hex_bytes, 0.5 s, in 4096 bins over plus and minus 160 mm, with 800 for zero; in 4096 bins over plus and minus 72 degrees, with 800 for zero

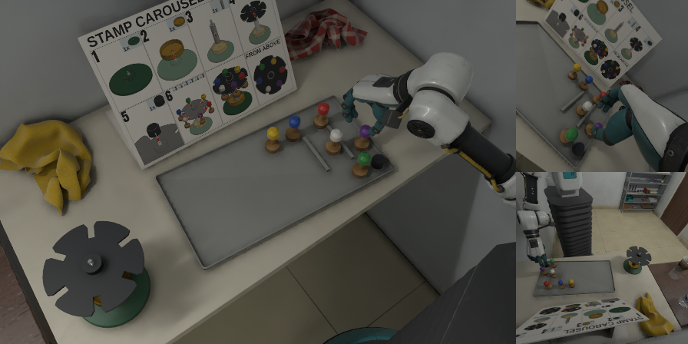R 223 757 578, 1 100 0, -70 0 71, 37, tips 15 21 124, 23 73 125, 6 73 125, -10 40 66, -21 40 59. Base. Camera 885, 1 85 52, 100 -2 0

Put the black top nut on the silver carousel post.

6F55AE9C980080160C9D5800800800800800800800800800800800800800800800800800800
